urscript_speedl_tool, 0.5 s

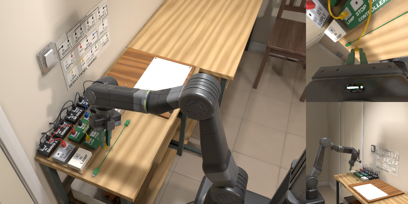R -176 955 691, -6 92 -39, 80 28 52, 14. Base. Camera 1045, 0 72 69, 100 -1 0

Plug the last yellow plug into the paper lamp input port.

speedl(in_tool([0.016, -0.074, 0.011, -0.02, 0.55, -0.45]), a=5)
rq_move(255)
set_base([0.000, 0.000, 0.000])
